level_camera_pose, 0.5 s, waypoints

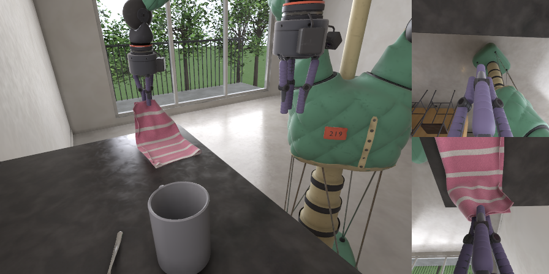R -190 199 728, -5 99 9, -51 6 -86, 6. L 157 136 433, 0 100 0, -85 0 53, 20. Camera 333, -1 41 91, 100 3 0
R452550432495599509449506414006 L539534358500600500415500553020

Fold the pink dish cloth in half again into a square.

R461562416483595527450516415007
